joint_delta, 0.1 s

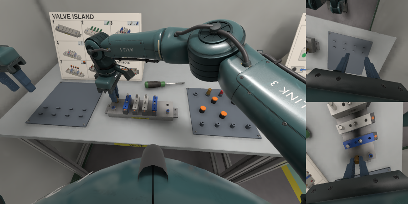R joints 98 -19 -110 50 -69 78 163, 474 152 48, -1 1 -100, -99 14 1, 14. L joints 119 75 -109 102 -81 97 -158, 415 409 155, 1 0 -100, 7 100 0, 45. Torso joints 357. Base. Head 0 48. Camera 108 0 427, 67 0 -74, 0 -100 0

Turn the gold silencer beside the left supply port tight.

R500499499497501500519494 L500500500499500500500500 B500500500
